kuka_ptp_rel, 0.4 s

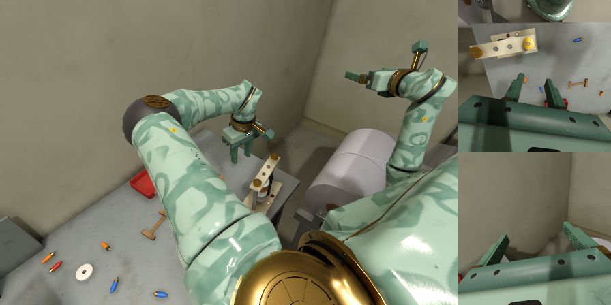R joints 24 2 13 138 148 102 145, 495 -341 1277, 95 -20 -26, -21 -98 0, 110. L joints 97 17 -110 82 -108 87 -127, 491 72 1071, 0 0 -100, -26 96 0, 43. Torso joints 468. Base. Camera 15 304 1594, 67 -27 -69, -37 -93 1

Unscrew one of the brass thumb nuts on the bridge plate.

R: PTP_REL {A1 -0.06, A2 -0.04, A3 -0.07, A4 0.18, A5 -0.11, A6 0.07, A7 -0.01}
L: PTP_REL {A1 0.09, A2 0.21, A3 0.01, A4 0.45, A5 -0.09, A6 -0.05, A7 0.26}
SET_base({forward 29.6, left -17.5, turn_left -10.44})
